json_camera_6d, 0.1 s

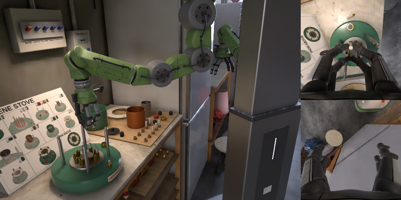R 483 -194 1462, 4 94 33, -91 17 -37, 126, tips 18 -74 147, 18 74 147, -18 74 147, -18 -74 147. L -241 92 858, 6 94 33, 77 17 -62, 5, tips 18 10 147, 18 -11 147, -18 -6 146, -18 6 146. Base. Camera 542, -4 -94 -33
{"right": {"position": [0.483, -0.194, 1.462], "rotation": [0.409, 0.282, -0.868, -0.912, 0.170, -0.374], "gripper": 0.126, "thumb": [0.018, -0.074, 0.147], "index": [0.018, 0.074, 0.147], "middle": [-0.018, 0.074, 0.147], "ring": [-0.018, -0.074, 0.147]}, "left": {"position": [-0.241, 0.092, 0.858], "rotation": [0.638, -0.292, 0.713, 0.768, 0.170, -0.617], "gripper": 0.005, "thumb": [0.018, 0.010, 0.147], "index": [0.018, -0.011, 0.147], "middle": [-0.018, -0.006, 0.146], "ring": [-0.018, 0.006, 0.146]}, "base": [0.000, 0.000, 0.000]}

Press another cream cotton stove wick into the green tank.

{"right": {"position": [0.483, -0.193, 1.462], "rotation": [0.409, 0.280, -0.868, -0.911, 0.170, -0.374], "gripper": 0.126, "thumb": [0.018, -0.074, 0.147], "index": [0.018, 0.074, 0.147], "middle": [-0.018, 0.074, 0.147], "ring": [-0.018, -0.074, 0.147]}, "left": {"position": [-0.277, 0.114, 0.842], "rotation": [0.643, -0.276, 0.714, 0.764, 0.176, -0.620], "gripper": 0.000, "thumb": [0.018, 0.001, 0.143], "index": [0.018, 0.003, 0.141], "middle": [-0.018, 0.005, 0.141], "ring": [-0.018, -0.005, 0.141]}, "base": [0.000, 0.000, 0.000]}
